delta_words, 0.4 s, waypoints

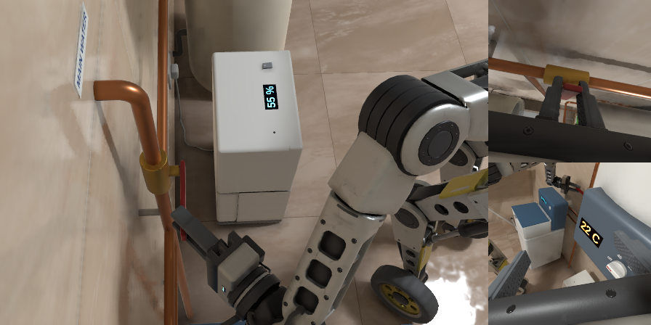R 389 427 880, -49 36 -80, -86 -35 37, 110. L -55 673 260, -70 4 71, 0 -100 5, 20. Camera 1677, 4 89 46, 100 -4 0

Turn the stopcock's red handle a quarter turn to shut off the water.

R right 0 L left 1 down 6 away 2 tipaway 6 close 20
